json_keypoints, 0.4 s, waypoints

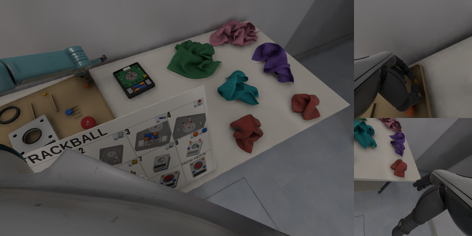R 392 -410 189, 0 0 -100, 100 0 0, 96, tips 15 -12 123, 21 106 124, 4 106 125. L 474 586 5, 2 7 -100, -33 -94 -7, 2, tips 18 -34 106, 19 -58 108, 6 -44 66. Base. Head 20 60. Camera 122 23 570, 47 17 -87, 34 -94 0
{"right": {"points": [391.6, -409.9, 308.9, 333.6, -409.9, 188.9, 449.6, -410.0, 188.9], "thumb": [15.0, -11.9, 123.1], "index": [21.2, 105.6, 124.2], "middle": [4.0, 106.2, 125.3]}, "left": {"points": [471.7, 577.6, 125.0, 470.7, 575.3, 4.5, 477.9, 595.7, 6.0], "thumb": [17.7, -34.3, 106.0], "index": [18.9, -58.3, 107.9], "middle": [6.5, -43.6, 66.5]}, "base": [0.0, 0.0, 0.000], "head": [0.349, 1.049]}

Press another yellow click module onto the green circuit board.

{"right": {"points": [391.6, -409.9, 308.7, 333.6, -410.0, 188.7, 449.6, -410.0, 188.7]}, "left": {"points": [477.7, 566.6, 145.7, 477.0, 565.2, 25.3, 484.1, 583.8, 26.7], "thumb": [17.9, -38.0, 104.7], "index": [19.3, -54.9, 106.4], "middle": [6.3, -44.1, 63.7]}, "base": [-0.2, 0.1, 0.000], "head": [0.348, 1.051]}
